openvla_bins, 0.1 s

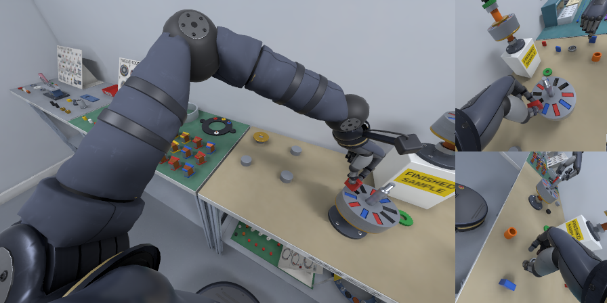R 674 327 279, 5 68 73, -72 -49 50, 12, tips 15 28 125, 15 66 125, 6 43 74, -10 41 66, -22 39 60. L 353 74 424, 7 85 51, -95 21 -23, 1, tips 15 -34 124, 16 -56 126, 7 -44 63, -10 -41 56, -22 -41 51. Base. Camera 522, 0 -73 -69

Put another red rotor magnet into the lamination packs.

139 138 126 125 130 134 31 128 128 128 128 128 128 128 128 128 128 128 128 128 128 128 132 129 128 128 122 123 1 128 128 128 128 128 128 128 128 128 128 128 128 128 128 128 128 128 128
